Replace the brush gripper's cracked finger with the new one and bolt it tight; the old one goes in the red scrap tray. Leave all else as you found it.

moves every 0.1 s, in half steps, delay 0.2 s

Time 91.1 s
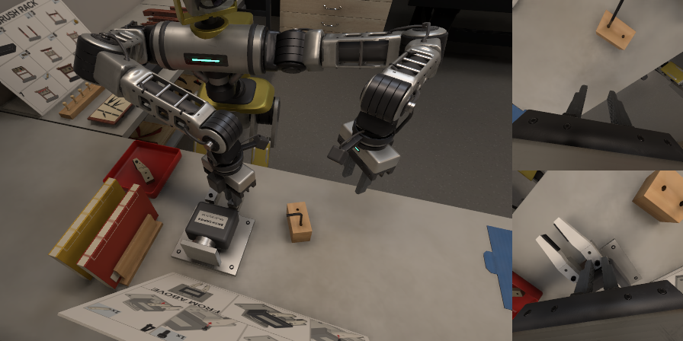C550 R483642343500600500582500442015e423572380 L549625342499600500462499592038e589583400

R500500500500382500500e492516493
R500500500500382500500e494516495
R500500500500382500500e494516495
R500502500500382500500e494516495
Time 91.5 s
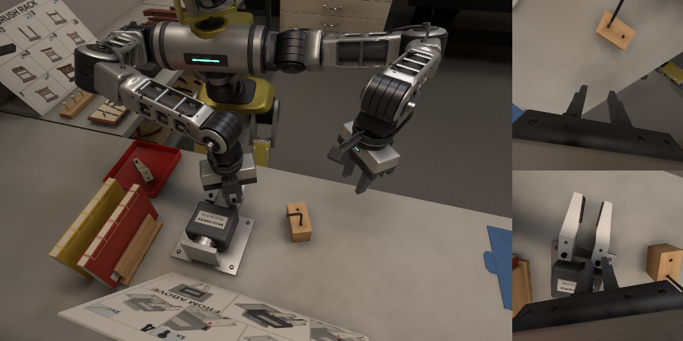C550 R483642343500600500596500528015e421576379 L549625342499600500462499592038e589583400

R500500500500382500500e496514495
R501500502500382500500e498514497
R500500500498384501500e498514497
R500500500500382500500e498512497
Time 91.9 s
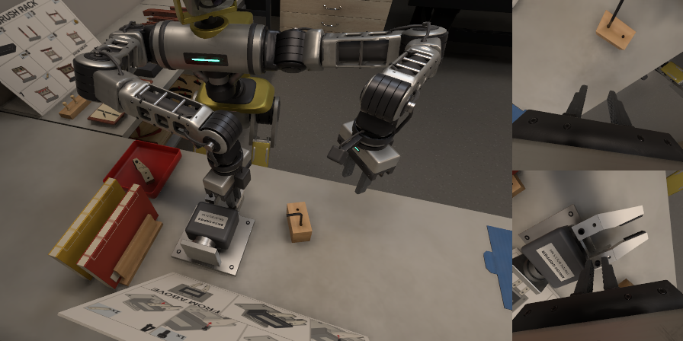C550 R483642343500600500538499593015e420579378 L549625342499600500462499592038e589583400

R500500500500382500500e498512497
R500500500500382500500e498512497
R500502500500382500500e498512497
R500502500500382500500e499512498
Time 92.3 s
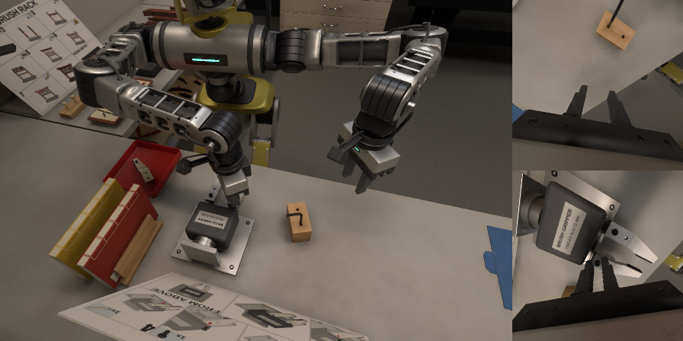C550 R483642344500600500451500587015e419582377 L549625342499600500462499592038e589583400

R500500500500382500500e499510498
R502498499500382500500e499510498
R500500500499382498500e500508497
R500502500500382500500e497508500
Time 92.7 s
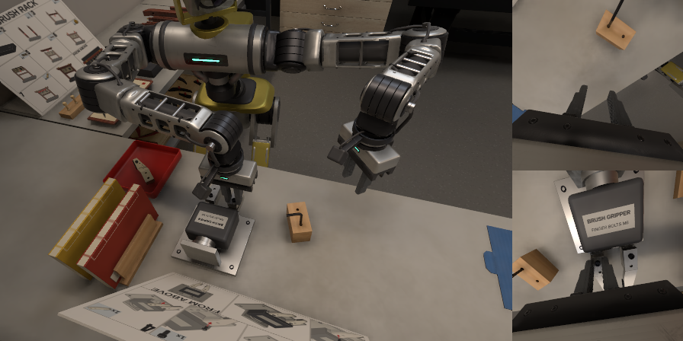C550 R483642344500600500401500516015e419585376 L549625342499600500462499592038e589583400

R500498500500382500500e499508498
R500498500500390500500e499506498
R500502500500432500500
hold
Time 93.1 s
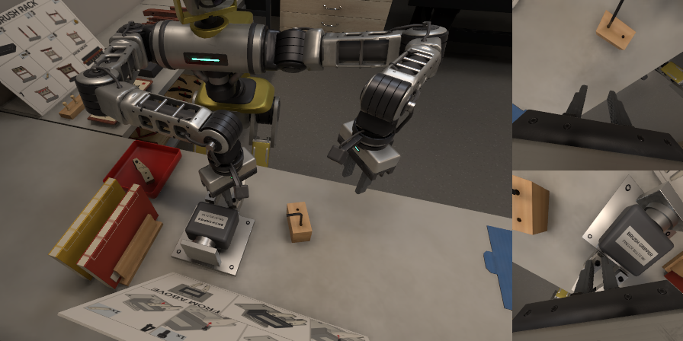C550 R483642344500600500419500442015e419586376 L549625342499600500462499592038e589583400

hold
R500500500500500500500
hold
R500500500500500500491
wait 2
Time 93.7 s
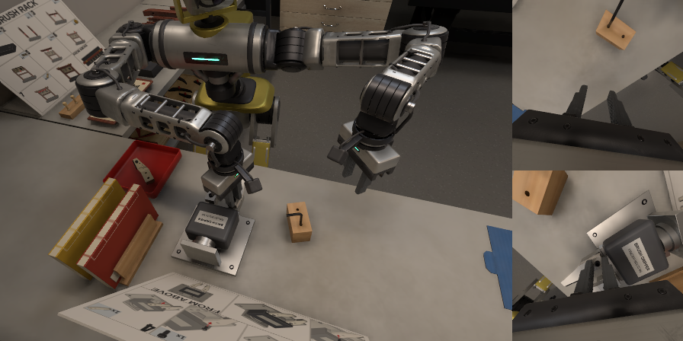C550 R483642344500600500440500420015e419587376 L549625342499600500462499592038e589582400

hold
R500500500500508500497
R500500500500550500504
R500500500500594500500
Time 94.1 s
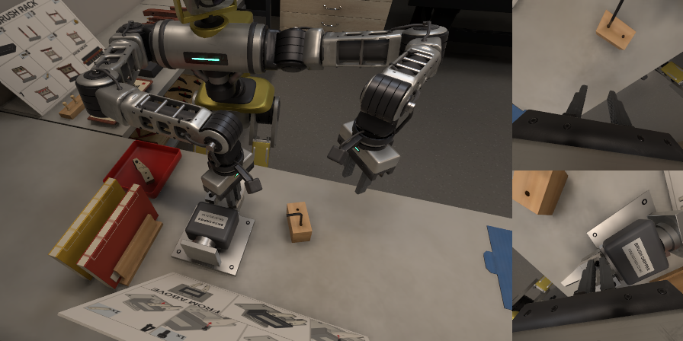C550 R483642344500600500439500421009e419587376 L549625342499600500462499592038e589582400

R500500500500614500500e500490503
R500500500500618500500e501484504
R500500500500618500500e501488502
R500500500500618500500e501490502
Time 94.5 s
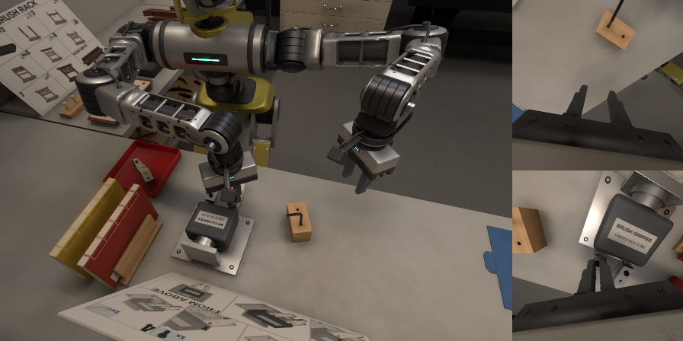C550 R483642344500600500402500478009e419586376 L549625342499600500462499592038e589583400

R500500500500618500500e501490502
R500500500500618500500e502490503
R500500500500618500500e502488503 Le500496503
R500500500501618502500e504490502
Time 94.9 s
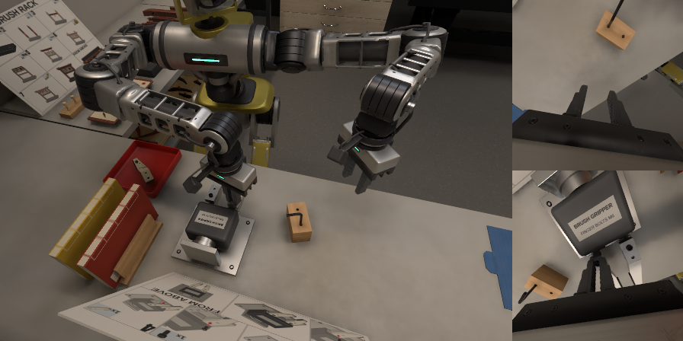C550 R483642344500600500422500563009e419584377 L549625342499600500462499592038e589583400

R500500500500618500500e504488502
R500500500500618500500e502488503
R500500500500618500500e504488502
R501500502500618500500e505486504
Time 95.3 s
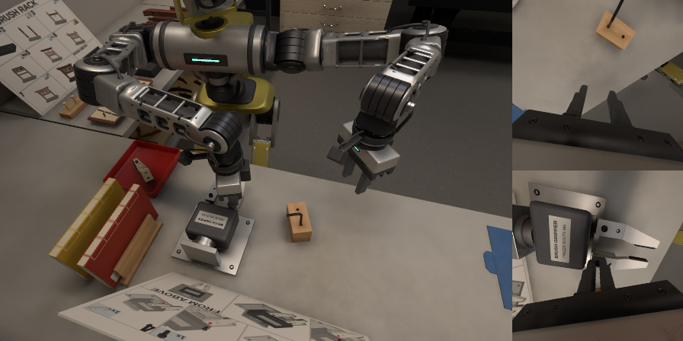C550 R483642343500600500501500600009e420581377 L549625342499600500462499592038e589582401

R500500500500618500500e505486504
R502500499500616500500e506486505
R502500499500618500500e506484505
R502500499500618500500e506484505
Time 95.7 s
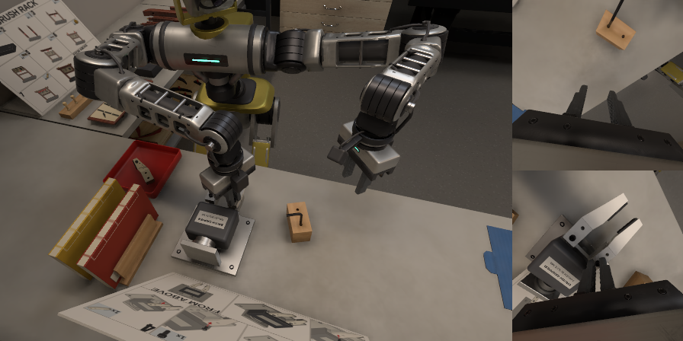C550 R483642343500600500578500562009e420578378 L549625342499600500462499592038e589582401

R500500500500618500500e506484505
R500500500500618500500e508482507
R500500500500618500500e508482507
R500500500500618500500e510482507
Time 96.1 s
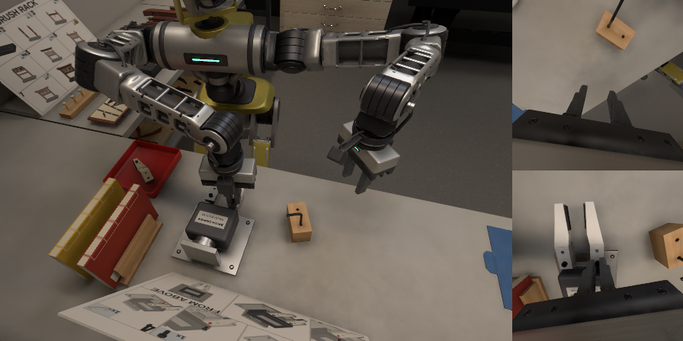C550 R483642343500600500597500477009e422575379 L549625342499600500462499592038e589582401

R500500500500618500500e512482509
R500500500500618500500e512480509
R500500500500618500500e513480511
R500500500500608500500e514482509
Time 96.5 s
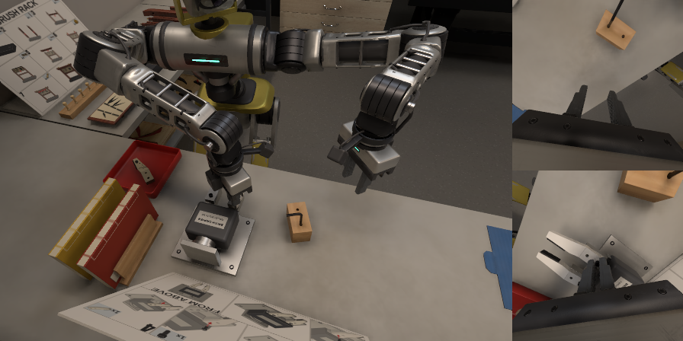C550 R483642344500600500543500410009e424571381 L549625342499600500462499592038e589582401

R500500500500568500500
hold
hold
R500500500501500502500
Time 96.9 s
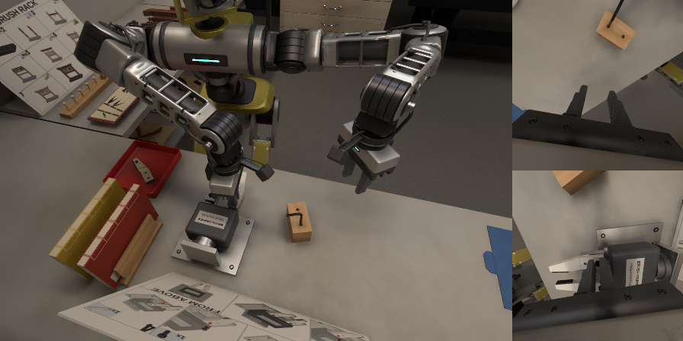C550 R483642344501600500481500402009e426567383 L549625342499600500462499592038e589582401

hold
hold
R500500500500500500514
R500500500500500500507
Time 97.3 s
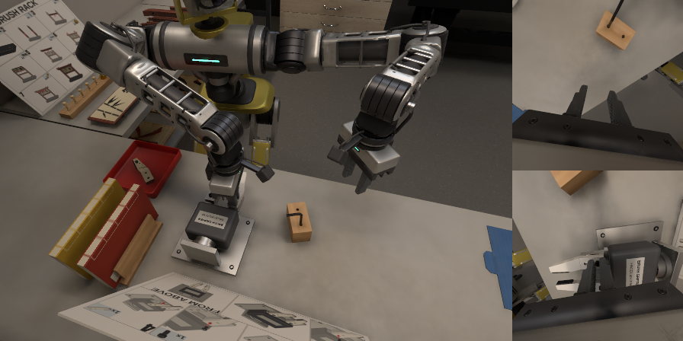C550 R483642344500600500481500402009e426567383 L549625342499600500462499592038e589582401

R500500500500492500500
R500500500500450500500
R500500500500406500500
R499500498499386498500e487516489
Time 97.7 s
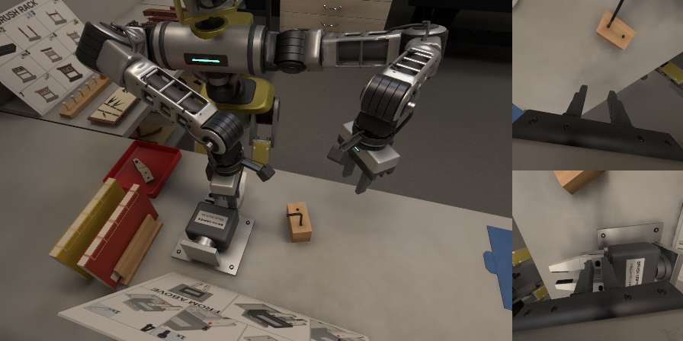C550 R483642344500600500488500401016e426567383 L549625342499600500462499592038e589582401

R499500498500382500500e488514491
R500500500500382500500e491518492
R500502500500382500500e490520493
R500500500500382500500e490520493
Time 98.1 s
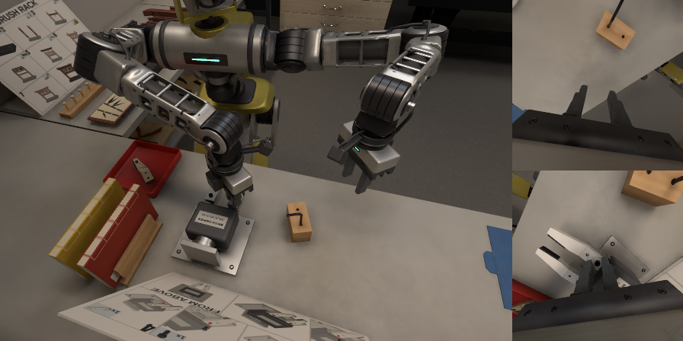C550 R483642343500600500567500426016e424571381 L549625342499600500462499592038e589582401

R501500502500382500500e492518493
R500500500500382500500e495516494
R500500500500382500500e495516494
R500500500500382500500e496516495
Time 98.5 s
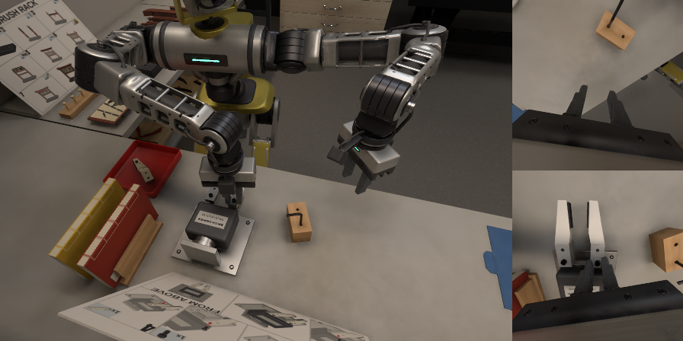C550 R483642343500600500600500506016e421575379 L549625342499600500462499592038e589582401

R500500500500382500500e496516495
R500500500500384500500e496514495
R500500500500384500500e496514495
R500500500500382500500e498514497
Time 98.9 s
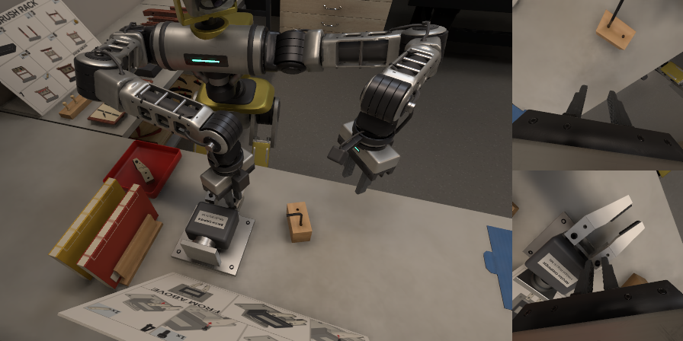C550 R483642343500600500557500582016e420579378 L549625342499600500462499592038e589582401

R500500500500382500500e498512497
R498500501500382500500e498512497
R500500500500382500500e498512497
R500502500500382500500e500512497
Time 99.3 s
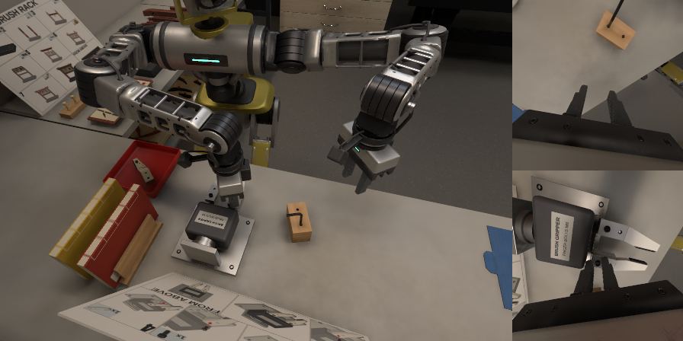C550 R483642344500600501472500596016e420582377 L549625342499600500462499592038e589582401

R500500500500382500500e499510498
R500500500500382500500e499510498
R500500500499382498500e498508497
R500500500500382500500e499508498
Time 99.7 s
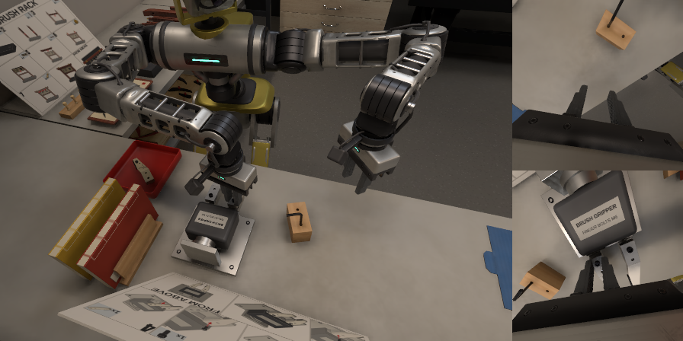C550 R483642344500600501408500538016e419584376 L549625342499600500462499592038e589582401

R502500499500382500500e500508500
R502500499500382500500e500508500
R500500500500390500500e497508500
R500500500500432500500
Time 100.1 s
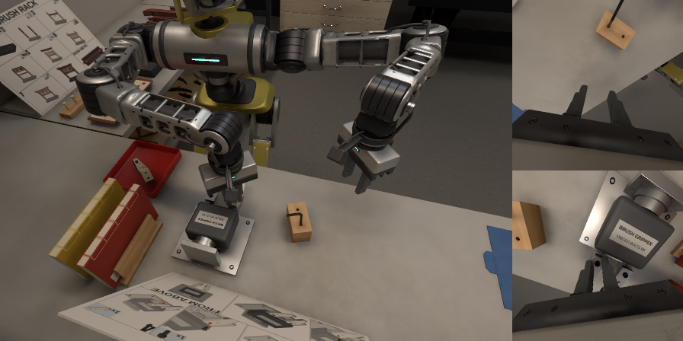C550 R483642344500600500408500462016e419586376 L549625342499600500462499592038e589582401

R500500500500476500500
hold
hold
R500500500500502500491
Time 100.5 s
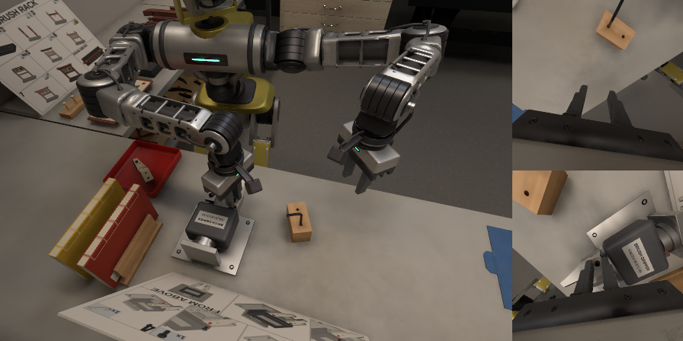C550 R483642344500600500440500420016e419587376 L549625342499600500462499592038e589582401

hold
hold
hold
R500500500500508500497
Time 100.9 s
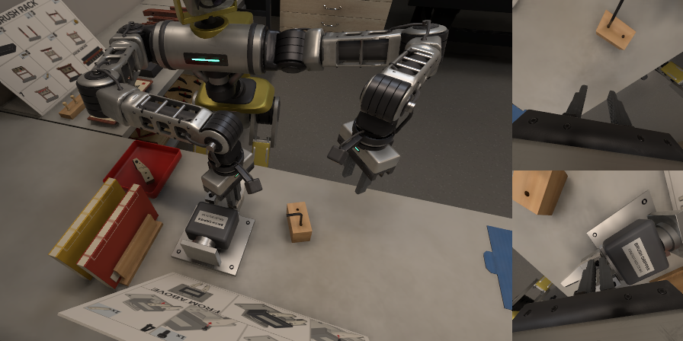C550 R483642344500600500439500420008e419587376 L549625342499600500462499592038e589582401

R500500500500550500500
R499502498500594500500e498492501
R499502498500614500500e498490501
R500502500498618501500e500492503
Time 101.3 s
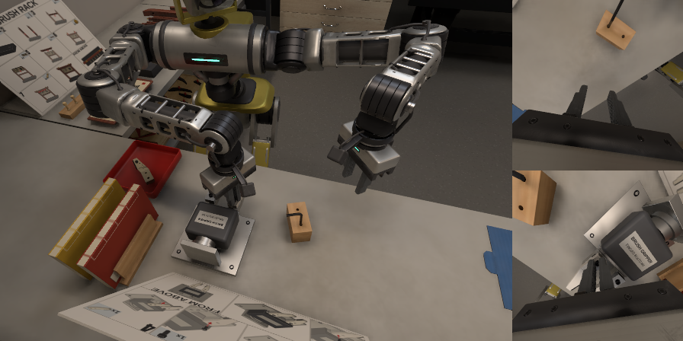C550 R483642344500600500421500439008e419587376 L549625342499600500462499592038e589582401

R500502500498618501500e500492503
R500502500500616500500e501490502
R500502500500618500500e501490502
R500502500500618500500e501492502
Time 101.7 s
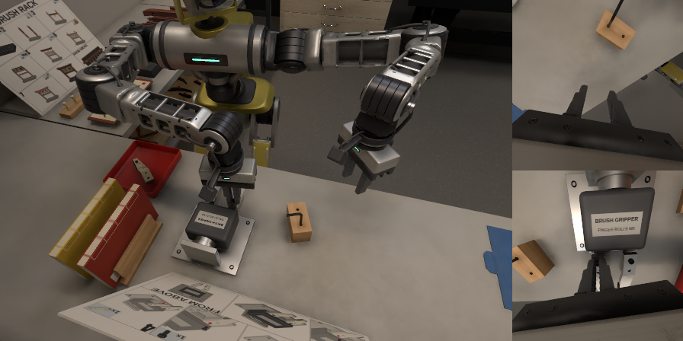C550 R483642344500600500403500523007e419585376 L549625342499600500462499592038e589582401

R500502500500618500500e504490502
R500502500500618500500e504490502
R500502500500618500500e504490502
R502502499500618500500e505488504
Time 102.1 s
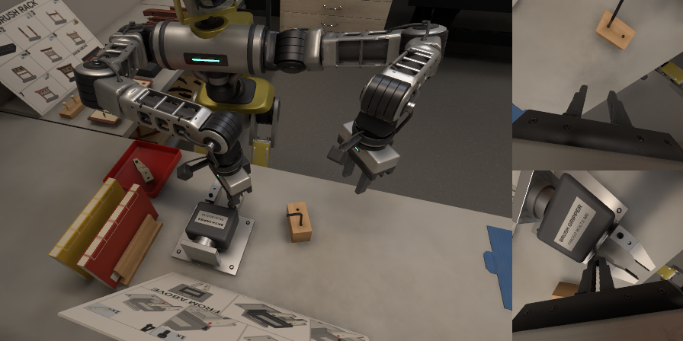C550 R483642343500600500457500590007e419583377 L549625342499600500462499592038e589582401

R502502499501618502500e507488502
R502502499500618500500e504488502
R500502500500618500500e504486505
R500502500500618500500e504488505
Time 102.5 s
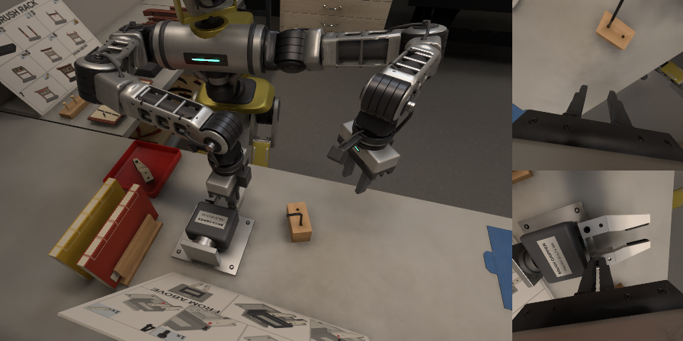C550 R483642343500600501534500594007e420580377 L549625342499600500462499592038e589582401

R500502500500618500500e505486504
R499502498500618500500e505484504
R499502498500618500500e506484505
R499502498500618500500e508484507
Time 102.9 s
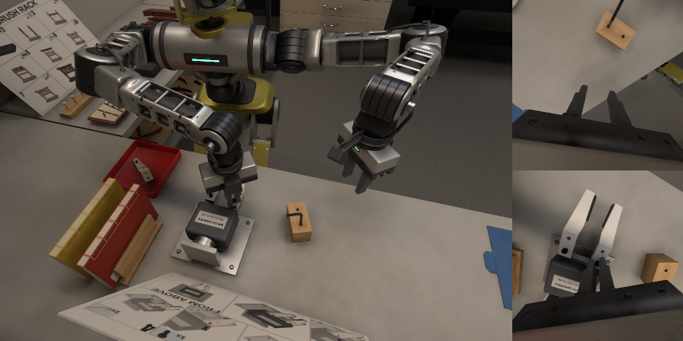C550 R483642343500600501598500522007e421577378 L549625342499600500462499592038e589582401

R499502498498618501500e509484506
R499502498498618501500e509482506
R499502498500618500500e510482507
R499502498500618500500e512482509
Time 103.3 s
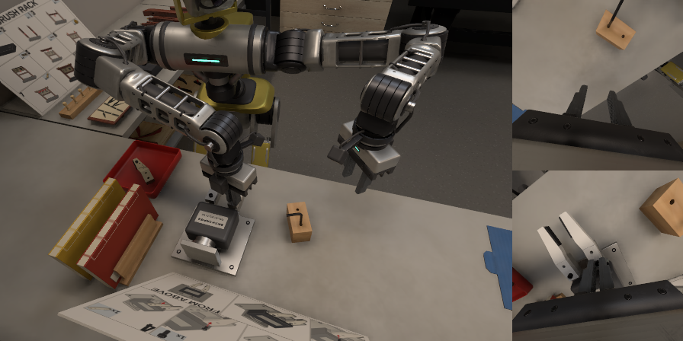C550 R483642344500600500578500437007e422573380 L549625342499600500462499592038e589582401

R499502498500618500500e513482511
R499502498500608500500e514482509
R499502498500568503500e509488506
hold
